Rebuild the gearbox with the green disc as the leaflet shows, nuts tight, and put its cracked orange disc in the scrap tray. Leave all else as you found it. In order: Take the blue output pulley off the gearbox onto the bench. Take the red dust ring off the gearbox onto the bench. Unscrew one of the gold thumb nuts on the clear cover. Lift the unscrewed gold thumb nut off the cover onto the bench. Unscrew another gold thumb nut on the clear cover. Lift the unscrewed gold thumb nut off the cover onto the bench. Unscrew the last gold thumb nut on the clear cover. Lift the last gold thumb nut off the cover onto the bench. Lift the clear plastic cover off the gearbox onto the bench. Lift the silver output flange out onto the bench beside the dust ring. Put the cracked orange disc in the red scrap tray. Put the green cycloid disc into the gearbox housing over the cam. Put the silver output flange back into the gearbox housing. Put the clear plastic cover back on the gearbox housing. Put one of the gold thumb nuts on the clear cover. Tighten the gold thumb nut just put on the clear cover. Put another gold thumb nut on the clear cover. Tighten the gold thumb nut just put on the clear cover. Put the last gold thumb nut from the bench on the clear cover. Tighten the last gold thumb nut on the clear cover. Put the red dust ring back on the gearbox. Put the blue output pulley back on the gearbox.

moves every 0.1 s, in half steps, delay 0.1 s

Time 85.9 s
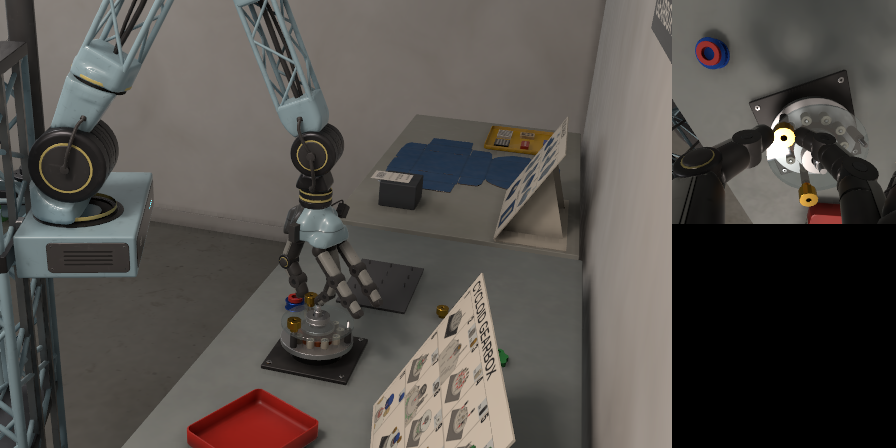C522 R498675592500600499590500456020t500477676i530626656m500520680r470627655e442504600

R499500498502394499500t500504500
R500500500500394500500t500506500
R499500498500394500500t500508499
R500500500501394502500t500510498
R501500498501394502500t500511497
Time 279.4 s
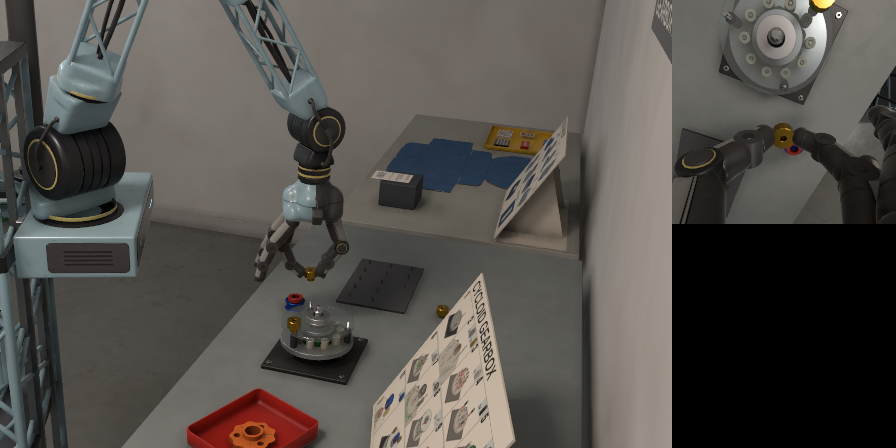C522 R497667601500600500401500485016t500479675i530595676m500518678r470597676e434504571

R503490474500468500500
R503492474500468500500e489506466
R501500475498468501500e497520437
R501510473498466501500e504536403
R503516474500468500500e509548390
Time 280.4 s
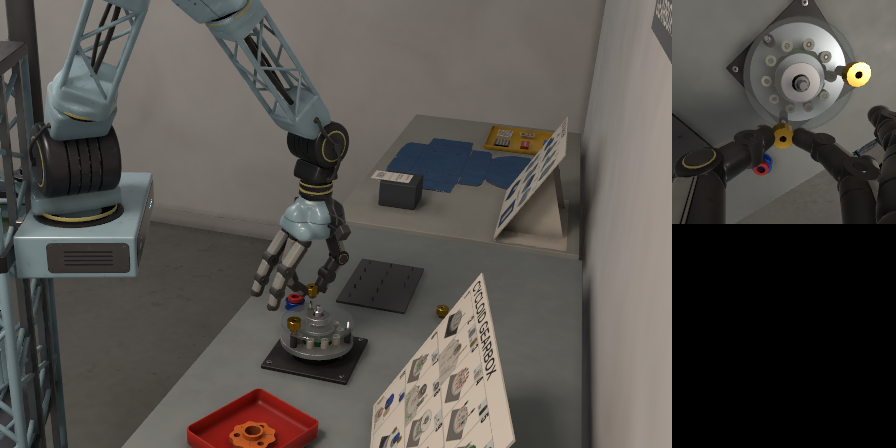C522 R498671592500600500415500447016t500479675i530595676m500518678r470597676e437516543

hold
Ri500502499r500502498
Ri500512494r500511494
hold
Ri500511494r500511493
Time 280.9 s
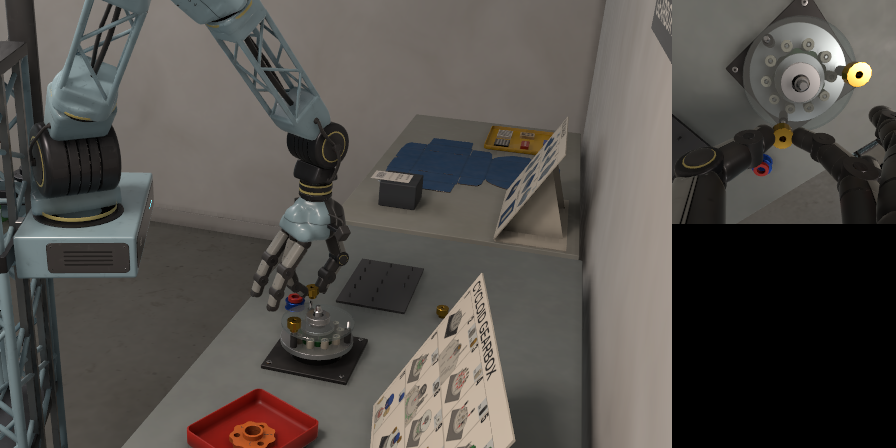C522 R498671592500600500415500447015t500479675i530601673m500518678r470603672e436516543

Ri500511493r500511493
Ri500511493r500511492
Ri500511492m500473487r500510492
Ri500510492r500504497
Ri500510492
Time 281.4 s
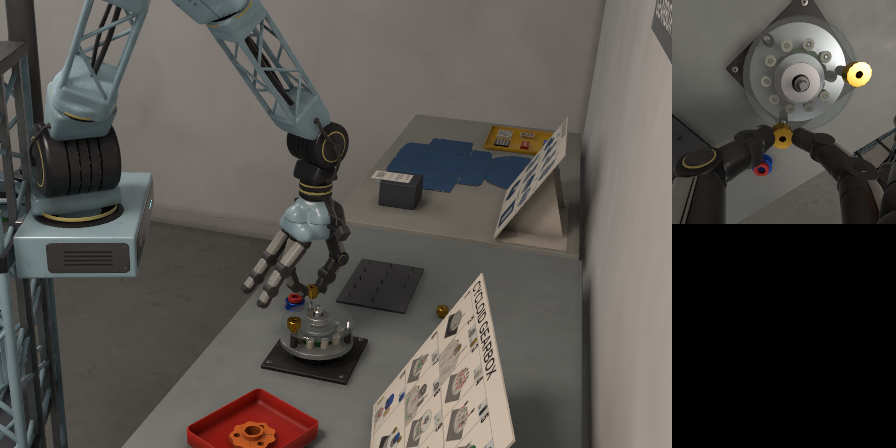C522 R498671592500600500415500447015t500479675i530617663m500517678r470616664e436516543

hold
hold
R498502499e502506491
R498504499e502510485
R497508497e506512486
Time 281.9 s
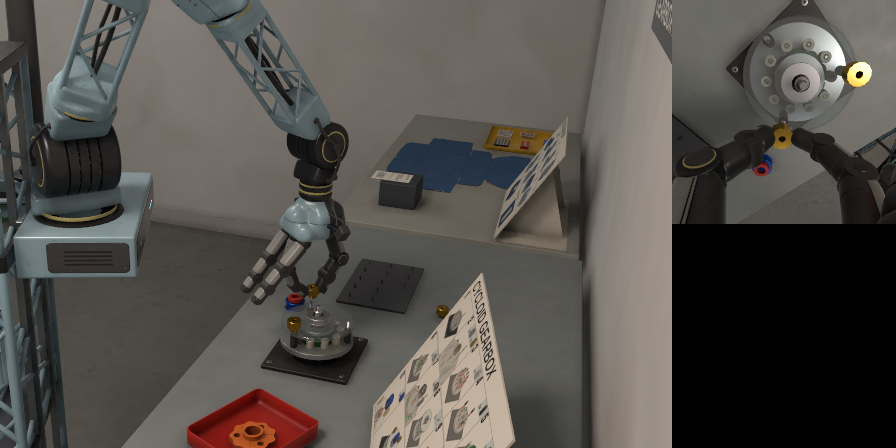C522 R498671592500600500415500447014t500479675i530626656m500517677r470619662e437517542

R499512498e509508493
R500514500e512508499
R500514500500506500500e512504505
R499510502500540500500e509490525
R499508502500576500500
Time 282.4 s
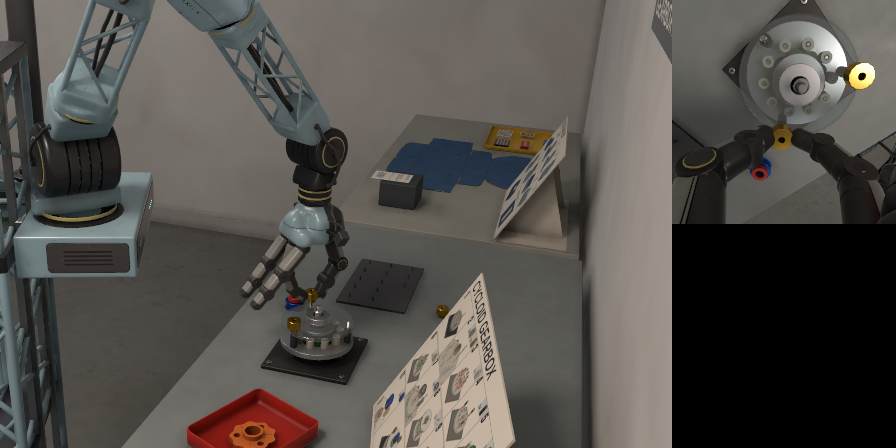C522 R497674591500600500413500450014t500479675i530626656m500517677r470619662e439518543

R499500504500600500500
R499496502500606500500
R501498502500608500500
R501498502498608501500
R499498502498608501500
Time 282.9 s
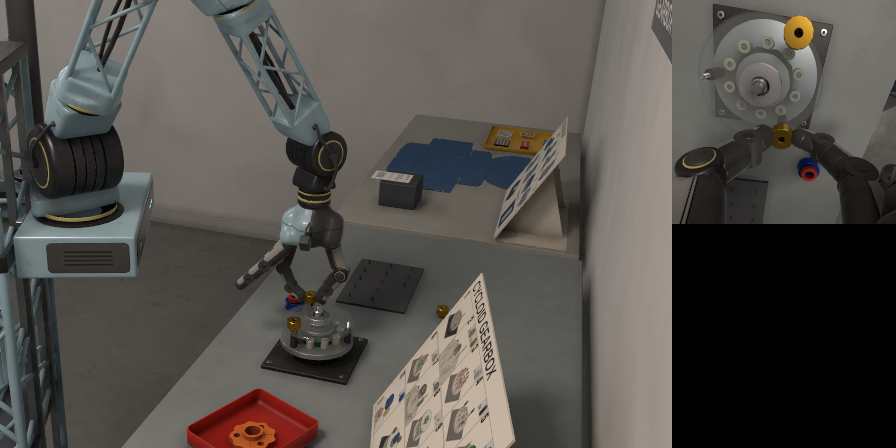C522 R497675592500600500406500535015t500478676i530626656m500517677r470619662e440511558

R501498502499606498500
R501498502499606498500
R501498502500606500500
R501498502500608500500
R501498502500606500500
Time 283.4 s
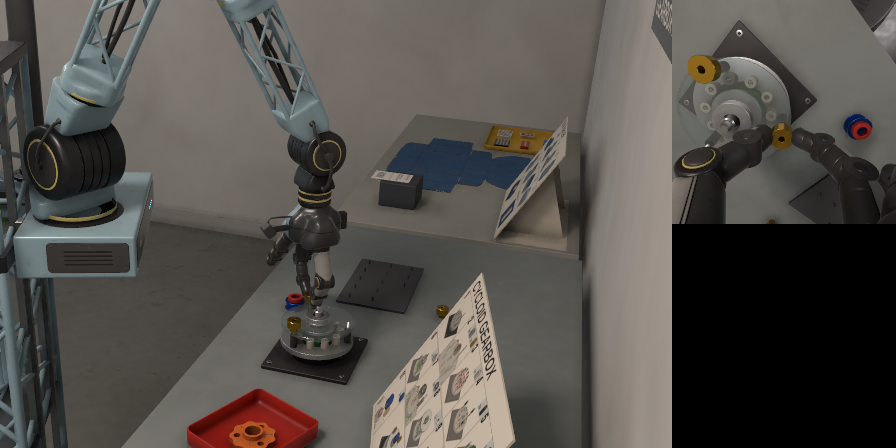C522 R498675592500600500473500596017t500477676i530626656m500517677r470619662e441507572

R501498502500606500500
R502498501500606500500
R501498502500608500500
R502498501498608501500
R502498501498606501500
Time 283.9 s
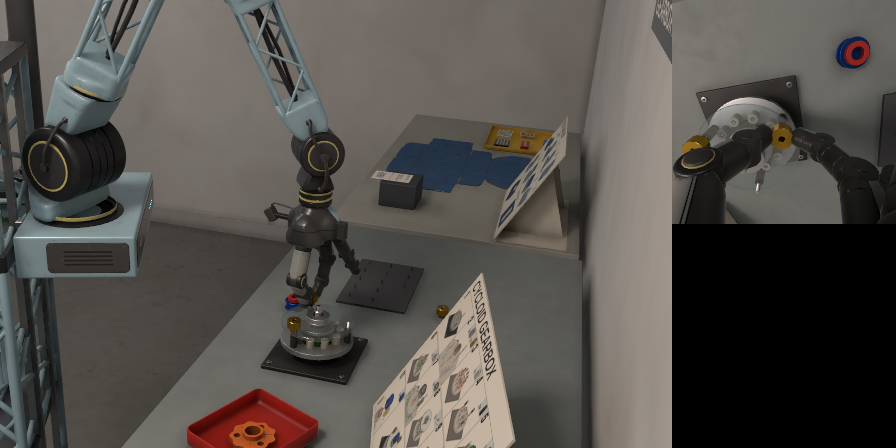C522 R498675592500600500570500571017t500477676i530626656m500517677r470619662e441505583

R502498501500606500500
R502498499500606500500
R502498499500606500500e502498529
R502498499500606500500
R502498499500606500500
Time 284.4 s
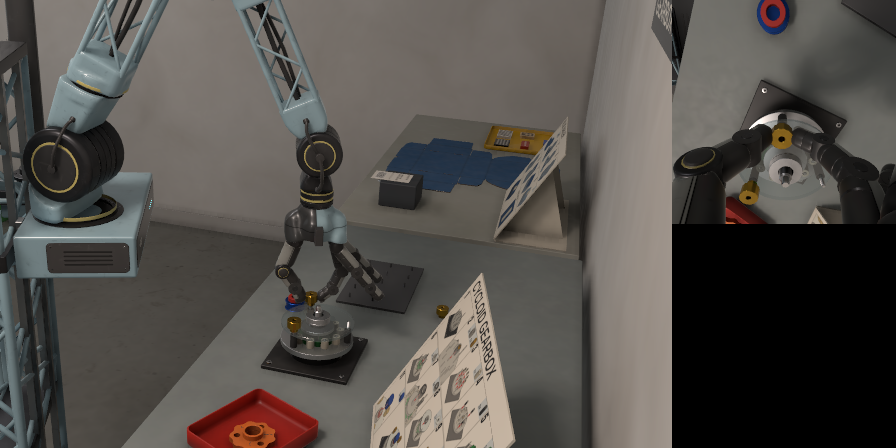C522 R498675592500600500599500486017t500476676i530626656m500517677r470619662e442504591

R500498500500606500500
R500498500500606500500
R500498500500608500500
R500498500501608502500
R500498500501606502500
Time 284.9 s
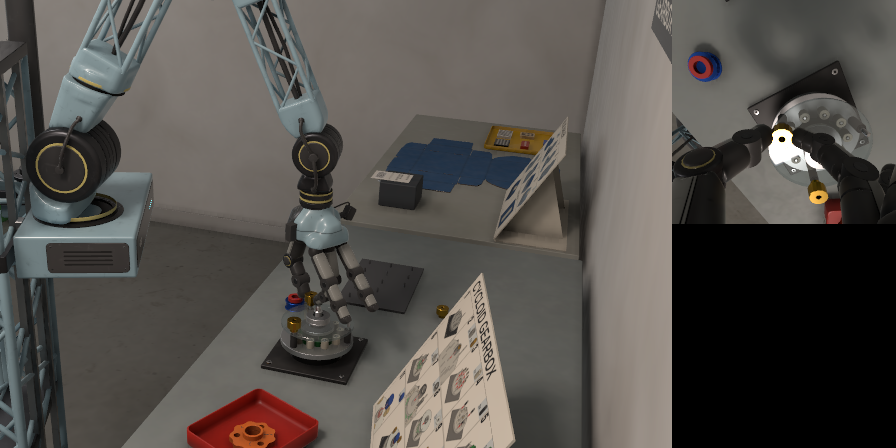C522 R498675591500600500554500416017t500477676i530626656m500517677r470619662e443504600

R499498498500606500500
R498498501498606501500
R498498501500606500500
R498498501500606500500
R498498501500608500500
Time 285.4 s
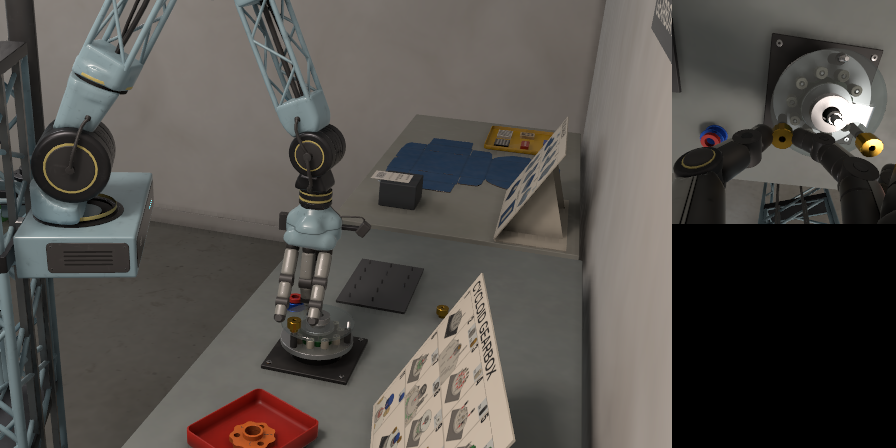C522 R498675591500600500464500407017t500477676i530626656m500517677r470619662e443505610

R498498501500608500500
R498498501500606500500
R498498501500606500500
R499498502500606500500e503508541
R499498502500606500500
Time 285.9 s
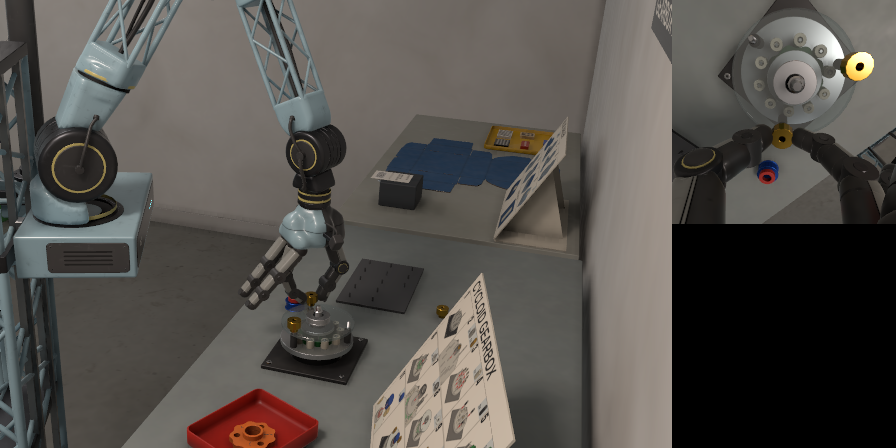C522 R497675592500600500401500484017t500477676i530626656m500517677r470619662e444507621

R499498502500604500500
R499498502500584500500
R499498502500558500500
R498498501500542500500
R499498502500538500500
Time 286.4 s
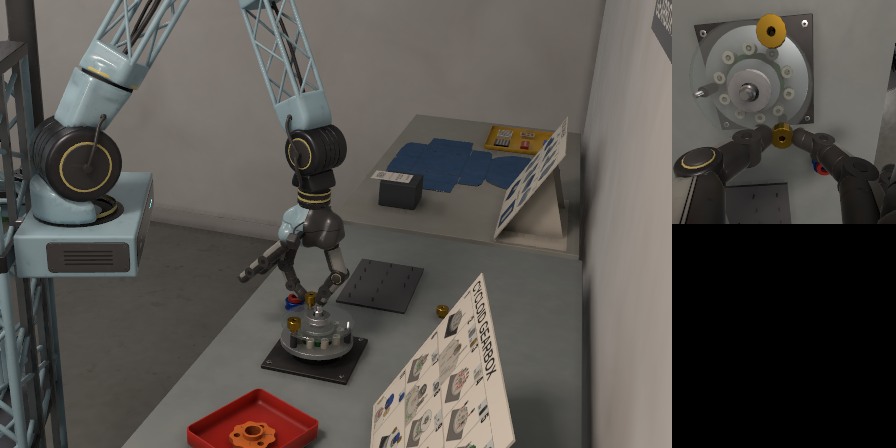C522 R497675592500600500411500545017t500477676i530626656m500517677r470619662e445509630

R497498503500538500500e502516545
R498498501500530500500e504522559
R499498502
R498498501500504500500
R498498501
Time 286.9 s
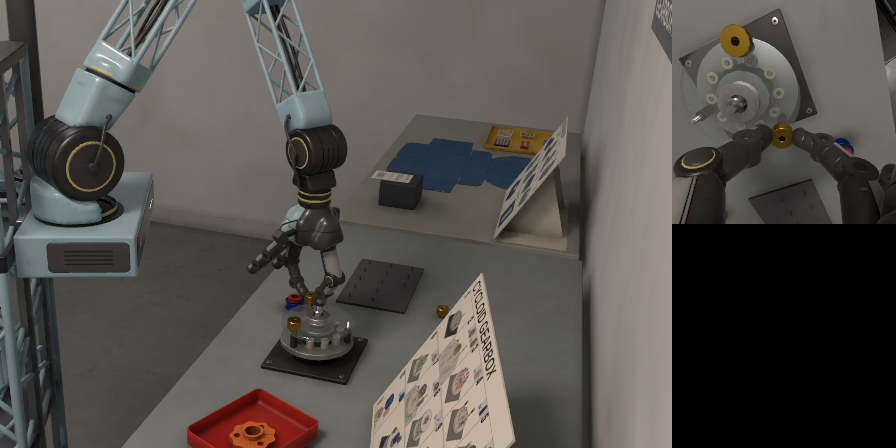C522 R497675592500600500424500566017t500476677i530626656m500517677r470619662e446513638

hold
Rt500517494i500501499m500478491r500503497
Rt500507498m500491497r500501499e498502509
R499496502500494500500t500499500i500499500m500500501r500501500
R498496501500460500500m500501500r500501499
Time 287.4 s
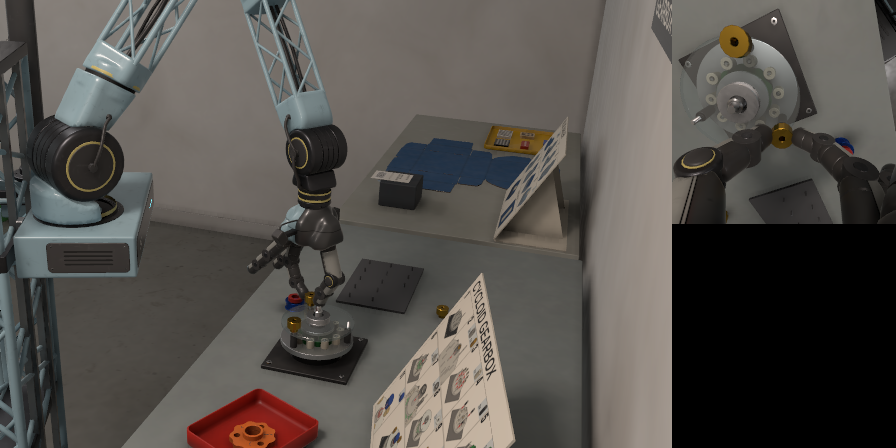C522 R497675592500600500424500565019t500475677i530625656m500518678r470618663e446513639

R500496500500422500500r500501499
R502496499500398500500t500500499i500503497m500501499
R502496501500392500500t500499499m500502499
R502498499500390500500t500495499m500507500r500502499
R501498498500392500500t500496499i500504496m500508500r500504497
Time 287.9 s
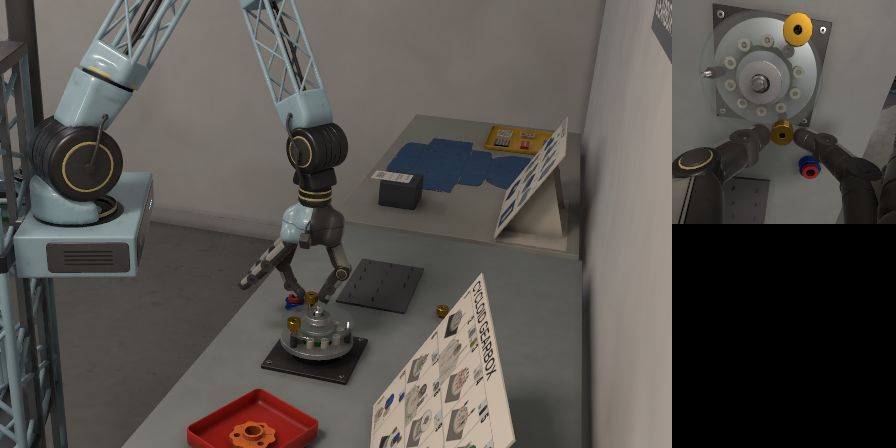C522 R498674592500600500401500489026t500473676i530621660m500522677r470619662e444509628

R501500498500392500500t500498500i500504496r500504496
R502498499500394500500i500505496m500502501r500503497
R502500499502394499500i500503497r500503497
R500500500502394499500i500504496m500499500
R498500501500394500500i500501499
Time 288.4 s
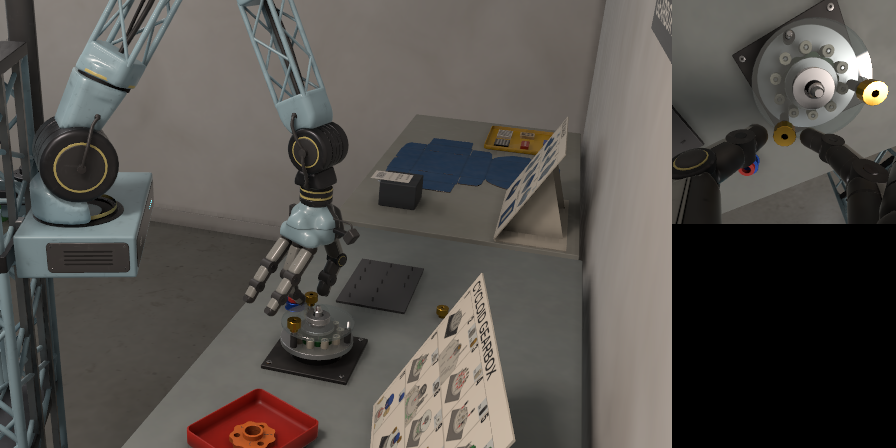C522 R498674592500600500443500418033t500470676i530624658m500527678r470624658e443506616

R498498501500394500500
R500498500500394500500
R502498499502394499500
R500500500502394499500
R498500501500392500500
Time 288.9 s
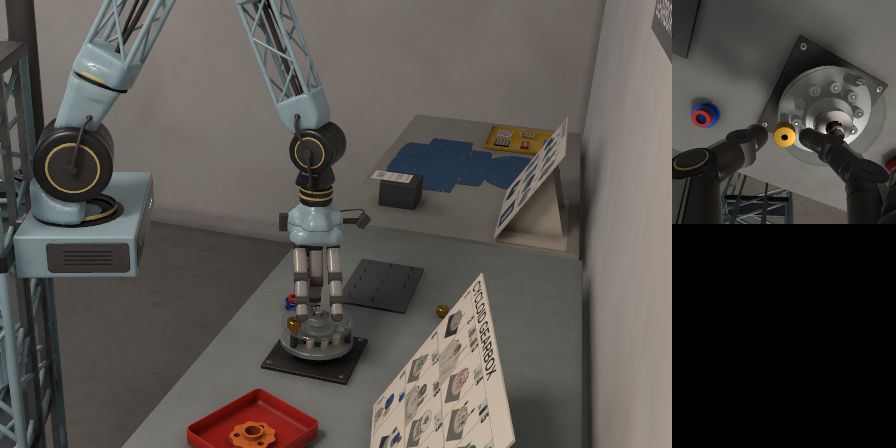C522 R498674592500600500533500406033t500471676i530625657m500526678r470624657e442504606

R498500499500392500500
R499500498500394500500
R499500498500394500500
R500500500500394500500
R500498500500394500500
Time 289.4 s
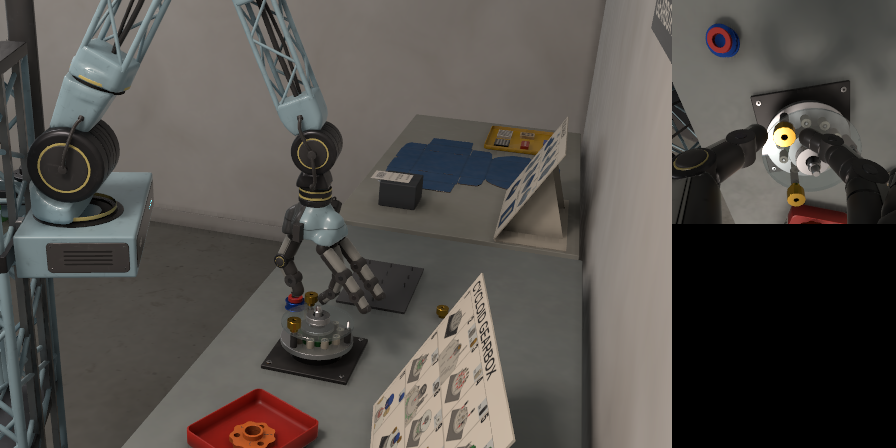C522 R498674592500600499598500481033t500471676i530625657m500526678r470624657e441504598

R500498500501394502500
R499500498501394502500
R500500500500394500500
R500500500502394499500
R500500500502394499500
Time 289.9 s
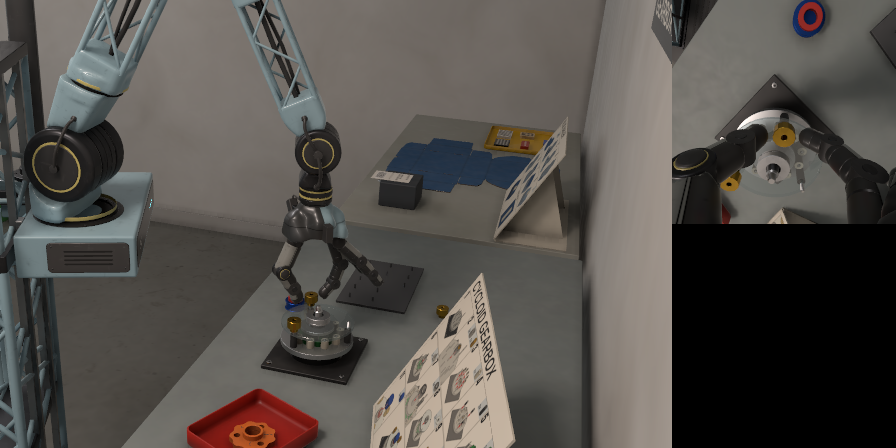C522 R498674592500600500573500568033t500471676i530625657m500526678r470624657e441504589

R501500498500394500500
R499500498500394500500
R500500500500394500500
R500500500500394500500
R502500499500392500500
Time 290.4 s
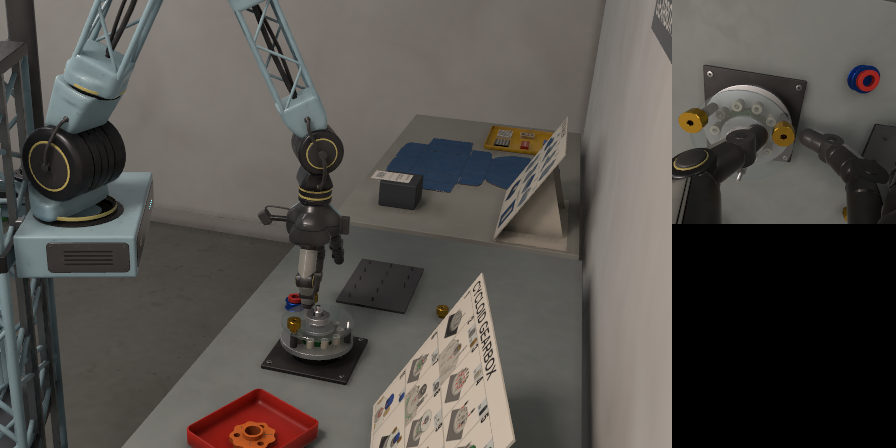C522 R498674592500600500497500600033t500471676i530625657m500526678r470624657e440505579

R500500500500392500500
R500500500500394500500
R500500500500394500500
R500500500500394500500
R500500500500394500500
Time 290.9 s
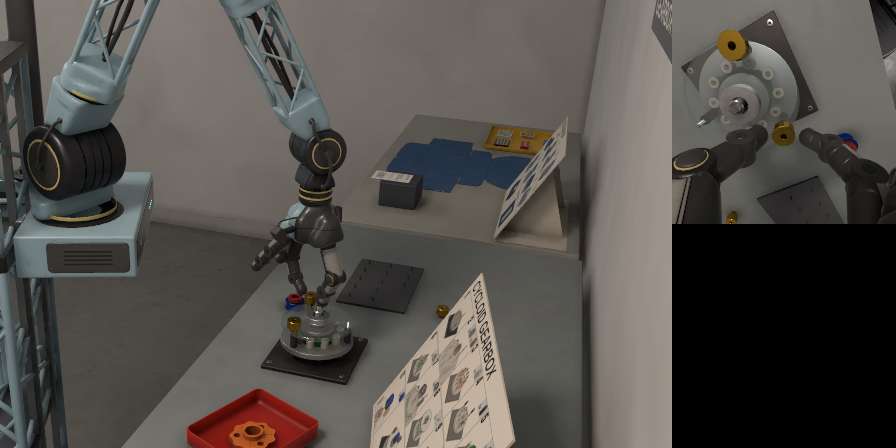C522 R498674592500600500417500556033t500471676i530625657m500526678r470624657e440507568

R500502500500394500500
R500502500500394500500
R500504500500394500500
R500502500500398500500
R500502500500432500500
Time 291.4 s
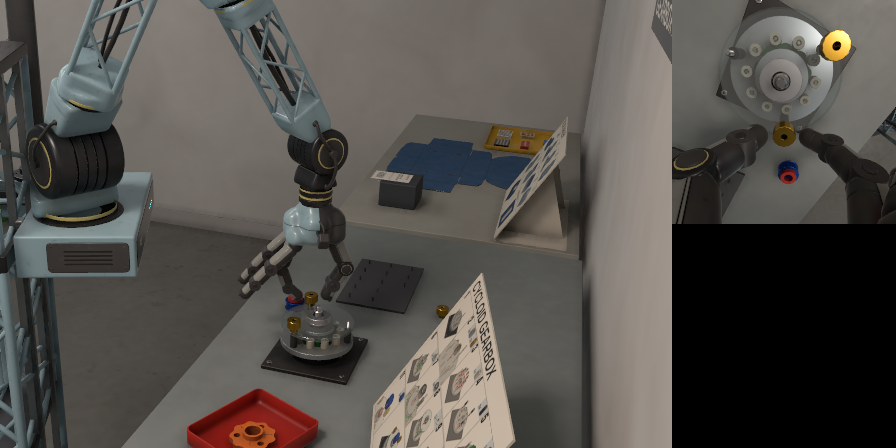C522 R498674592500600500409500458033t500471676i530625657m500526678r470624657e440512554

R500500500500470500500
hold
hold
hold
Rt500509499i500502498m500495501r500502498
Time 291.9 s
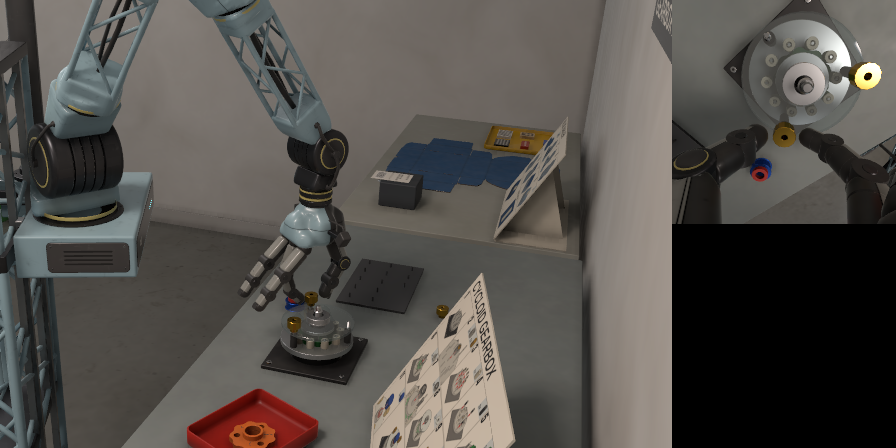C522 R498674592500600500416500446033t500471676i530625657m500526678r470624657e440513552

hold
Ri500501499m500495501
Rt500504500m500493500
Rt500505500m500493499
Rt500506500m500492499
